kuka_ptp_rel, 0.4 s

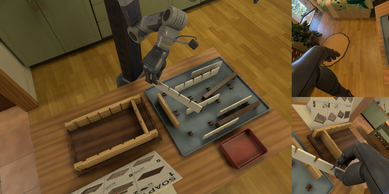R joints -16 16 29 113 -53 -109 57, 366 -389 146, 1 -8 -100, -11 -99 8, 0, tips 15 39 123, 24 53 125, 6 54 123, -10 43 56, -22 42 51. L joints -12 41 -4 110 -8 -115 10, 493 113 266, 0 0 -100, -100 0 0, 96, tips 15 12 123, 21 -106 124, 4 -106 125, -13 -107 122, -28 -104 102. Torso joints 671. Base. Camera 603 -761 759, -32 40 -86, 83 55 -5

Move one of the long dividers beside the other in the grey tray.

R: PTP_REL {A1 0.76, A2 -3.00, A3 -0.60, A4 4.02, A5 8.61, A6 7.10, A7 -9.89}
